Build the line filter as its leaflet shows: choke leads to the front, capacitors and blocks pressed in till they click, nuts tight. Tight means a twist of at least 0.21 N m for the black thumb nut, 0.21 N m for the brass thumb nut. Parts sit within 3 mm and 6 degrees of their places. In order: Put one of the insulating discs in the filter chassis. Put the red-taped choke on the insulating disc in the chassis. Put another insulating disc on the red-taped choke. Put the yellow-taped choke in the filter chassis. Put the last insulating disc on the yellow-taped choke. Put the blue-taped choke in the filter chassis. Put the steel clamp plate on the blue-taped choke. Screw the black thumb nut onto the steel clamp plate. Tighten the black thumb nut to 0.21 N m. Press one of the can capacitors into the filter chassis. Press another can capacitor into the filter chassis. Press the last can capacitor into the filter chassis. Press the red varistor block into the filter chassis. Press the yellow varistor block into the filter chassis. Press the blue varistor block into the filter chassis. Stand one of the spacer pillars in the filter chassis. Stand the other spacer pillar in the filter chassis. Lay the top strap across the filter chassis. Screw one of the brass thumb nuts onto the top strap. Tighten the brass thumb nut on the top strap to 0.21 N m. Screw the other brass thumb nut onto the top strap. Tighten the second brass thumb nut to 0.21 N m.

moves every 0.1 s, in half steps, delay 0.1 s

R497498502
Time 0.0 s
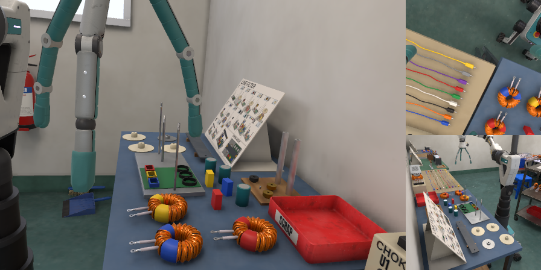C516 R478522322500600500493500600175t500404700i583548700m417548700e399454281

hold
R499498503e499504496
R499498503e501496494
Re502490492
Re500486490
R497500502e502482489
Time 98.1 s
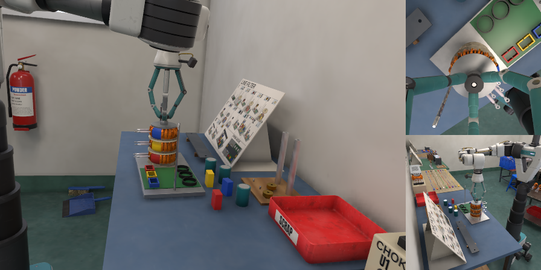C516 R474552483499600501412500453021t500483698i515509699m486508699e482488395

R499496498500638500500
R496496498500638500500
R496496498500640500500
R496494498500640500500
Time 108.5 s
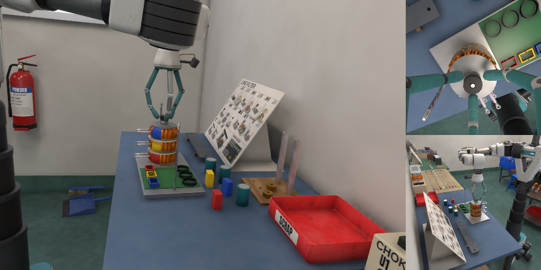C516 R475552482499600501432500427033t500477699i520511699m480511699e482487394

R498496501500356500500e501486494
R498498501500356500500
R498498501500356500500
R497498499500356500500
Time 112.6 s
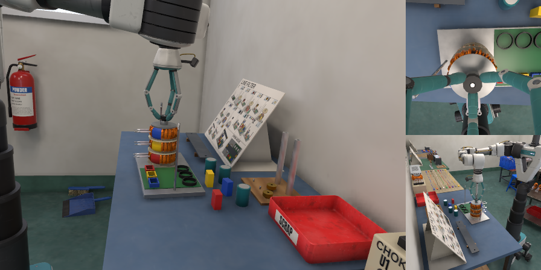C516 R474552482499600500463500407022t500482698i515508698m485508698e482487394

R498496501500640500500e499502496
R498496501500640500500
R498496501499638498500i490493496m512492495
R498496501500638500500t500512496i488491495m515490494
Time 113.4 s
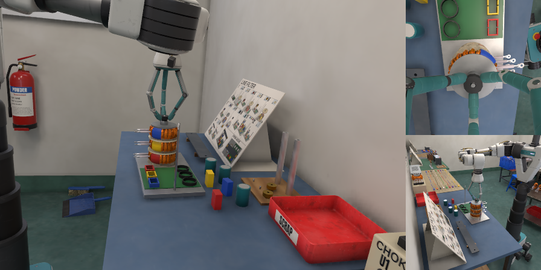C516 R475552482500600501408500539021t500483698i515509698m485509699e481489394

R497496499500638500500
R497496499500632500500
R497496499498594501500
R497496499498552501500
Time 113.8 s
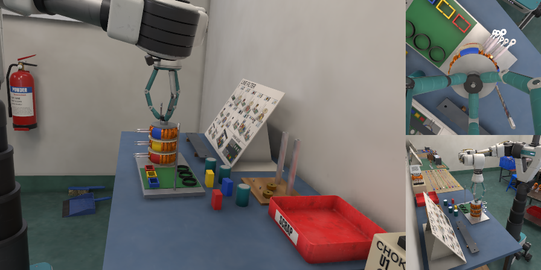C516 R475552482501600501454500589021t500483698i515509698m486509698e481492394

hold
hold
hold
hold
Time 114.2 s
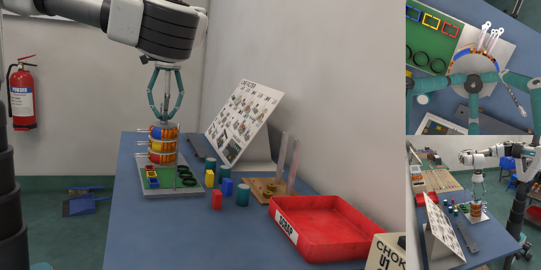C516 R475552482500600500485500599021t500483698i515509698m486509698e481492395

R497498499t500507498i491493497m509492497
R497498499499496498500t500501500i500500501m500500501
R497498499499476498500t500499500i501500500m499500500
R498498501500450500500t500498500i501501500m499500500
R497498502500414500500t500498500i501500499m498500499
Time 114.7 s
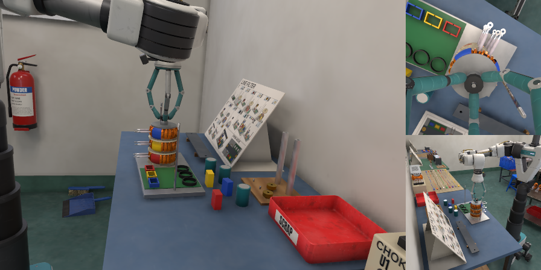C516 R475552482501600500478500598025t500482698i517510699m484510699e481492395

R497498502500386500500e502484496
R496498501500368500500
R496498501500360500500
R496498501500358500500t500499500i502501500m499501500
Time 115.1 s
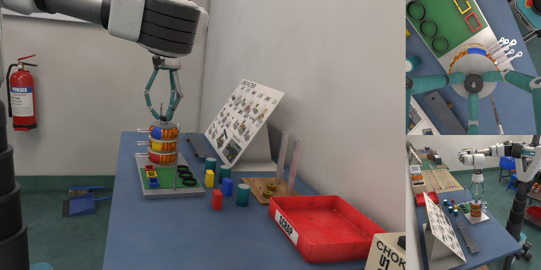C516 R475552482500600500425500566027t500480698i517510698m482510698e481490395

R498496501502356499500m499501500
R498496501500356500500t500498501i502501501m498501501
R497498499500356500500t500498501
R497498499500356500500t500498501
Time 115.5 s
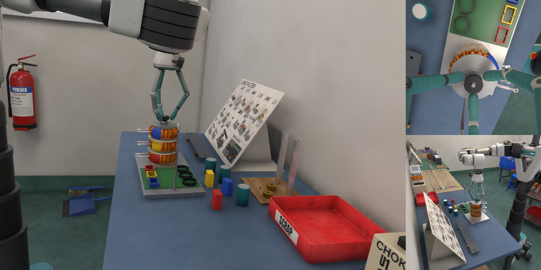C516 R475552482500600501401500489031t500478699i520511699m481511699e481489394

R497498499500358500500
R497498499502358499500t500499500
R496498501502358499500e501484494
R497498502500356500500
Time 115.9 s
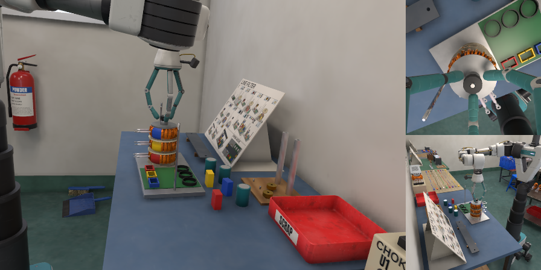C516 R475552482499600501440500420033t500477699i520512699m480511699e482487394

R497498502500356500500
R497498502500356500500
R498498501500356500500
R497498499500356500500
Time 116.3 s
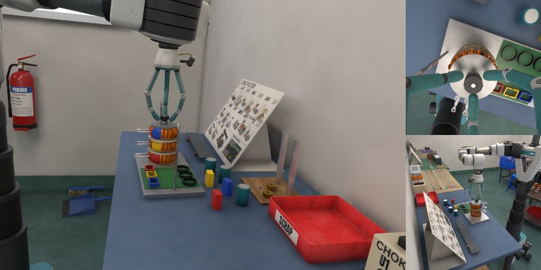C516 R474552482499600500518500402033t500477699i520512699m480511699e482485394

R497498499500356500500
R497498499500356500500
R497498499500358500500
R496498501500358500500
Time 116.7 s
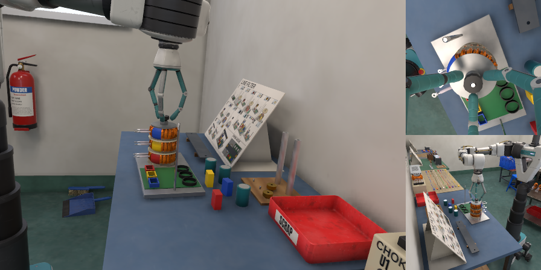C516 R475552482499600499584500446033t500477699i520512699m480511699e482484394

R497496502500356500500
R497496502500356500500e500488490
R498496501500356500500
R497498499500358500500
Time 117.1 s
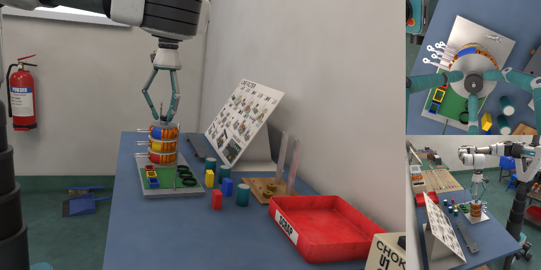C516 R475552482500600499599500515033t500477699i520512699m480511699e482483394

R497498499500356500500
R498498501500356500500
R498496501500364500500
R497496502500402500500
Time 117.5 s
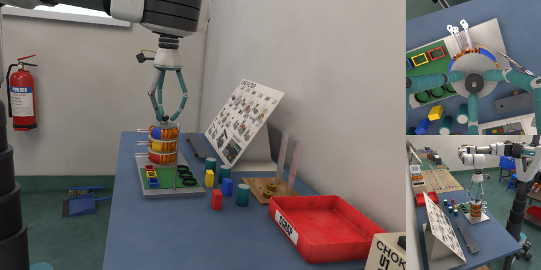C516 R475552482501600500548500588033t500477699i520512699m480511699e482482394

hold
hold
hold
hold
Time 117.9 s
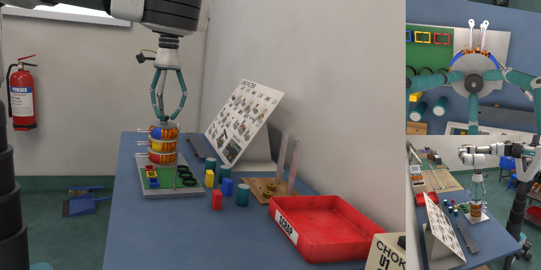C516 R475552482500600500517500599033t500477699i520512699m480511699e482482394

hold
R497498499500546500500t500505500i495497500m505497500
R497500499500592500500t500510500i490494500m510495500
R497500499500628500500t500511500i490494500m510494500e499502498
R498498501500640500500t500502499i495498498m504498498
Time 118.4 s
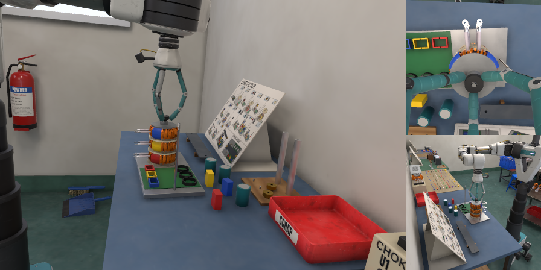C516 R475552482500600500528500596027t500480699i517510700m483510699e482482394

R497500502500644500500t500507496i486495494m510492494
R497500502500646500500t500513494i478491490m518488491
R497498499500646500500t500515494i476490490m519487491
R497498499500646500500i478491491
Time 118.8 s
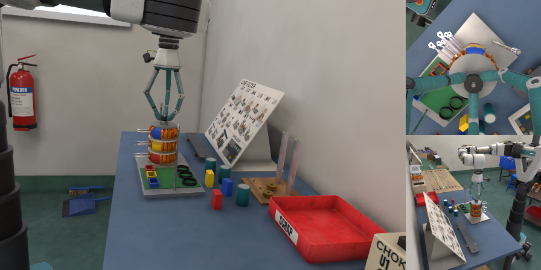C516 R475552482500600500593500538021t500483698i516507699m486508699e482483394

R498498501500646500500t500513496i480493493m518489493
R498498501500646500500t500511497i482494494m515490494
R498498501500646500500t500512496i480493493m517489493e499502496
R497498499500646500500t500511497i482495494m515490494
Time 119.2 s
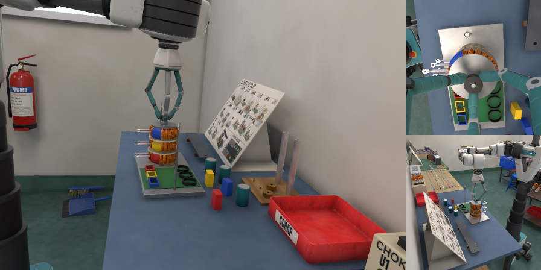C516 R475552482499600500590500457021t500483698i515507699m486508699e482484394

R497496499500646500500t500509497i485496495m513492495
R497496499500646500500
R497496499500646500500i484496495
R497496499500642500500
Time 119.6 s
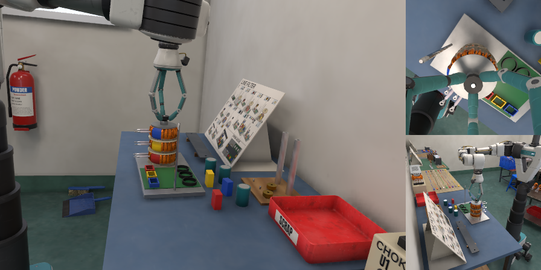C516 R475552482499600500528501404021t500482698i515507699m485508699e482485394

R497496499500622500500
R497498499498600501500
R497498499498584501500
R497496499500576500500t500510497i483497494m514490494
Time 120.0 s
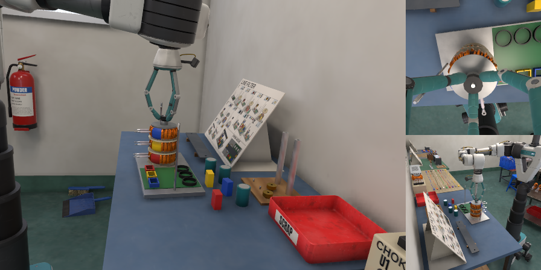C516 R475552482499600501457501410021t500483698i515507699m485509699e482487394

R497496499499574498500t500512496i480496493m516488493
R497498499499572498500t500514496i478495492m518486492
R498496501500574500500t500514495i477495492m520486491
R500496500500574500500m520485491e499498496
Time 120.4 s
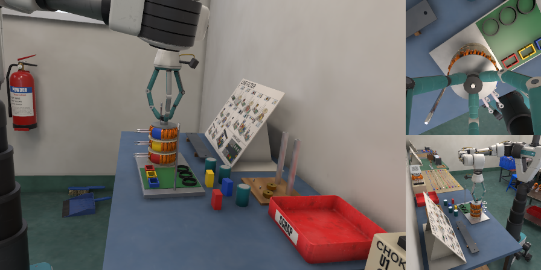C516 R475552482500600501424500436021t500483698i515507699m485509699e482488394

R499496498500574500500i476496492m519484491
R497496499500570500500
R497496499500558500500
R497496499500544500500t500513496i475498491m517482491
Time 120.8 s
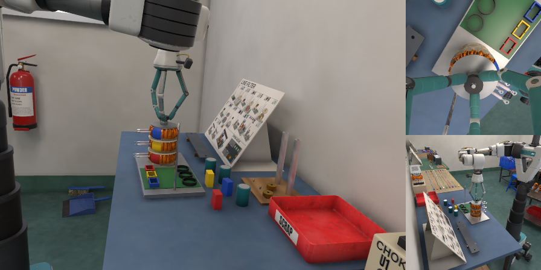C516 R475552482500600501404500472021t500484698i516506699m486511699e482488394

R497494499499532498500
R497494499499526498500i474500491m516480491
R496494501499526498500
R496494501500526500500
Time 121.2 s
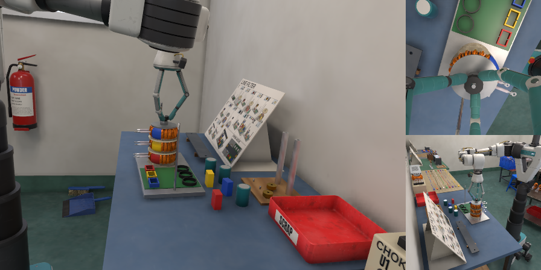C516 R475552482500600501400500493021t500484698i516506698m486511699e482488394

R496496501500526500500i473501492m516479491
R496496501500526500500
R496498501500498500500t500512496i473502491m516477490
R497498499t500513496i476497491
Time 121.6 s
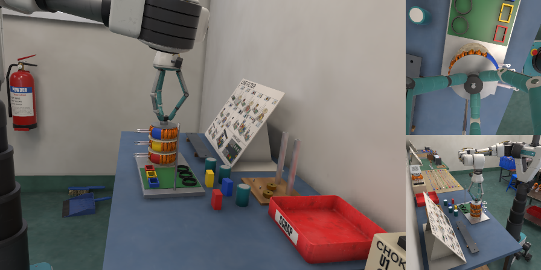C516 R475552482500600501400500507021t500484698i514509699m487511699e482489394

Ri478494492m515477491
hold
Ri480493493m515478491
Rt500512496i483494494m513482492
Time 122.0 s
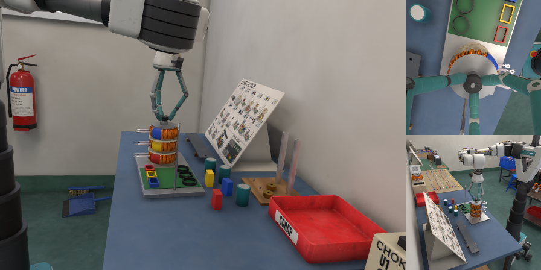C516 R474552482500600501400500502020t500483698i512511698m486510699e482489394

R500496500t500505499i493497498m505492498
Rt500499500i500501500m499500500
Rt500499500i501501500m499500500
R500494500t500498500m499500500
R500484500t500498500i501501500m498499500
R502470499t500495500i504502500m496501500
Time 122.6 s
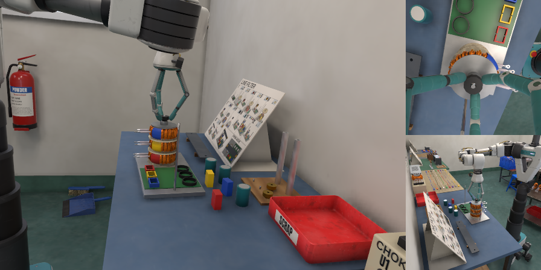C516 R475552482500600501400500503025t500481698i514512699m484512699e481489394

R521458492500502500500t500489500i511504500m489504499
R545454488500504500500t500484501i516506500m484507499
R575474482500506500500t500482501i518507500m483508500
R598504476500506500500t500485501i515507501m487507501
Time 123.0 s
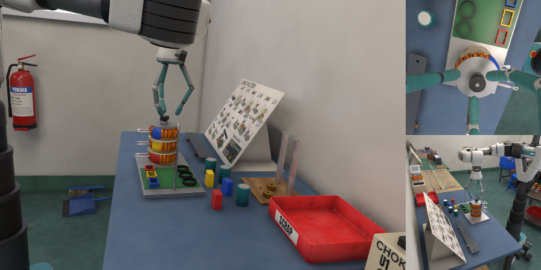C516 R478547481500600501400500504048t500469699i524516699m473516699e482486393

R607538475499506498500t500492500
R605564473
R597580474499504498500
R591588476
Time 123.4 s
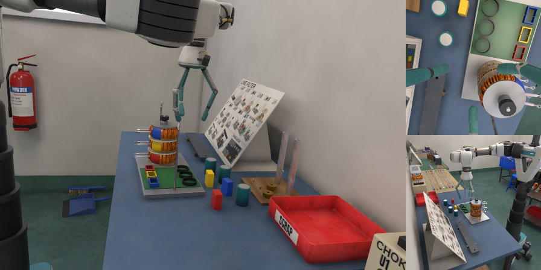C516 R495551477499600500400499507078t500455699i539523700m461523700e481487390

R582588477502504499500
R570586478501504497500
R549576483
R526566489501502497500
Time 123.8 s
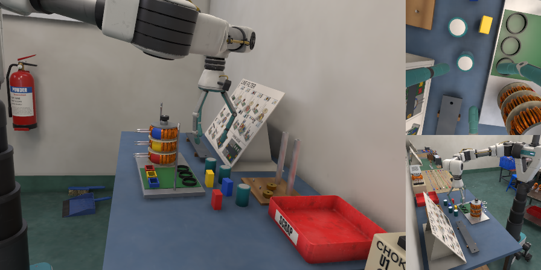C516 R510566473499600500400499509078t500455699i539523700m460523700e480492389

R509546496
hold
hold
hold
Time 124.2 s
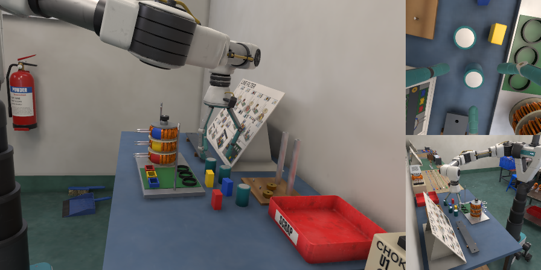C516 R514575471500600500401500510078t500455699i539523700m460523700e479495390

hold
R494514502t500504501i496497500m504498500
R493530505t500510501i491494500m509495500
R493540505t500512500i490493500m510494500
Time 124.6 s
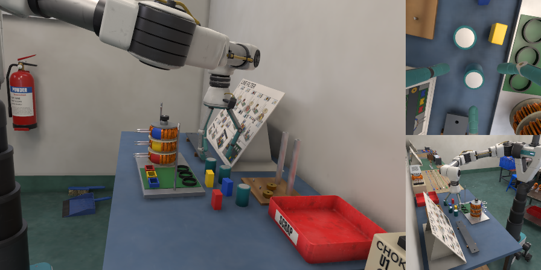C516 R513575472500600501401500510076t500456700i538523700m461523700e479495389

R496536505t500513500i489493500m511494500
R497524502t500513500i489494500m511494500
Rt500513500i488494500m511494500
Rt500512500i489494500m511493500
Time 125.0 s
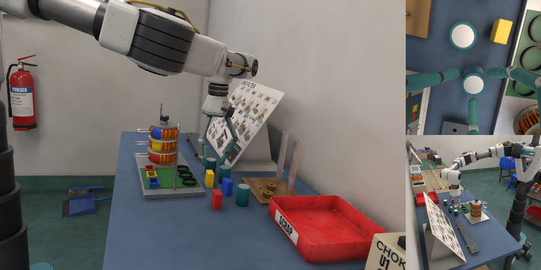C516 R513582472500600500401500510043t500473700i524514700m475515700e479498391

Rt500501500i495497500m505497500
Rt500506498i492495497m507496498
R498496501t500517493i479488491m519489492
R496482501500502500500t500528489i468481484m531482485
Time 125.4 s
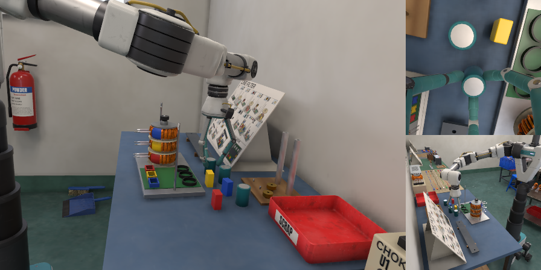C516 R513582472500600501401500510031t500478700i519511701m481511701e479498391

R489466498500508500500t500529489i465479483m535480483
R468450493500524500500t500527490m535479483
R444442486500542500500t500523492i469480486m531481486
R416440481500558500500t500518494i475484489m525485489
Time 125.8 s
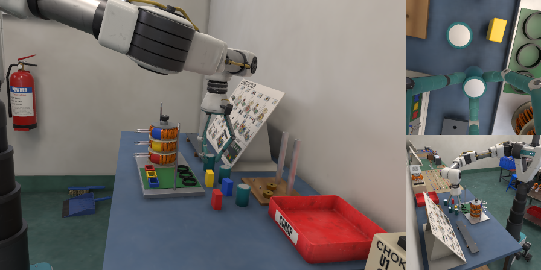C516 R511579472500600501401500515028t500481699i517511700m481512700e479497389

R401444476500566500500t500520493i474483488m527484488e491482448
R405464476500560500500t500523492i470481486m530482486
R424490478498548501500t500526490i467480484m533480484
R451514485499530503500t500527490i465479483m534479483
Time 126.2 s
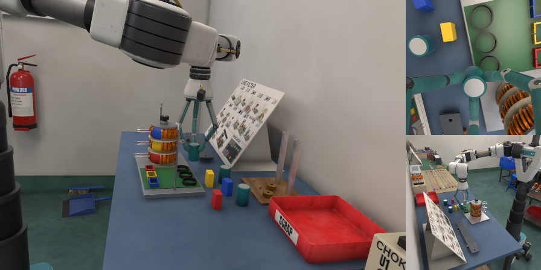C516 R497570468501600501412501547028t500481699i518511700m482512700e477494381

R475526493499516503500
R492522498m534478483
hold
hold
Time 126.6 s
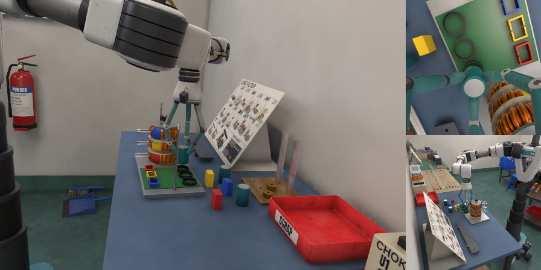C516 R492573466500600501419500558028t500481699i517511700m482512700e476496379

hold
hold
R497500499
R499502498502500503500
R501506497
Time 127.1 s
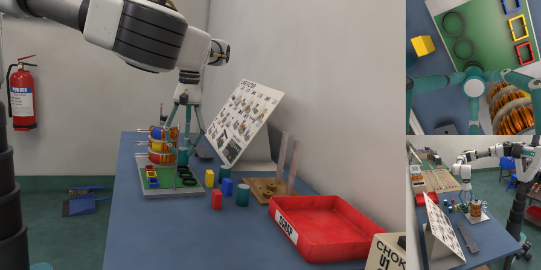C516 R492574466500600501419500558028t500481699i517511700m482512700e476496379

R501508497502500503500
R499510498
R496510501
R496512501
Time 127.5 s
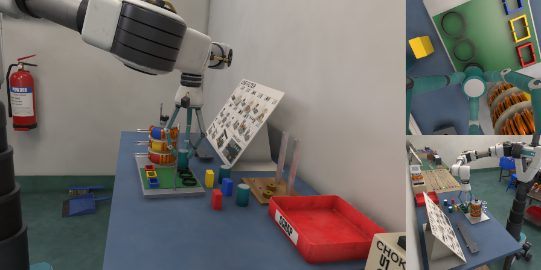C516 R492576466498600502419497558028t500481699i517511700m482512700e476497378

R496512501
R496512501
R498512501
R498510501t500519495i474484489m525483489
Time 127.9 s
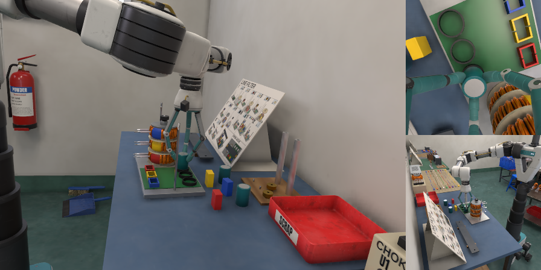C516 R492578466498600502419497558028t500481699i517511700m482512700e475498378

R498510501t500518495i475484489m524483489
R497512499t500521493i472482487m528481487
Rt500524492i469481485m531480485
R498498501t500527490i466479483m534479483
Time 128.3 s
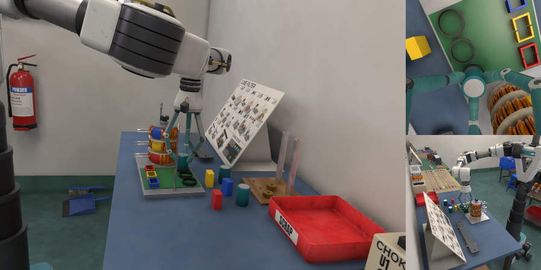C516 R492579466498600502419497558028t500480699i517511699m481511699e475498378

hold
Rm534478483
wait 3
R497498499t500519494i475485490m525484490
R497496499t500505499i493496498m507495498
Rt500499500i501500500m499500500
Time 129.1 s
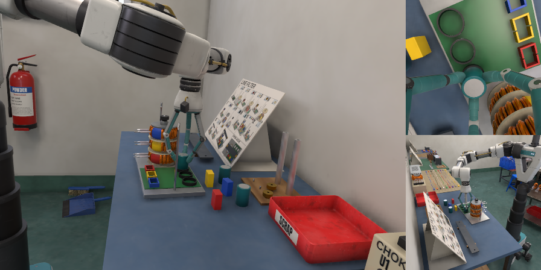C516 R492579466498600502419497558030t500480699i518511700m481512700e475498378

R497494499t500499500i501500500m499500500
R497482499t500498500i501500500m499501500
R500468500500496500500t500498500i502501500m499501500
R517450493500484500500t500494500i506503500m496502500
R537440484501466497500t500489500i510506499m490505499
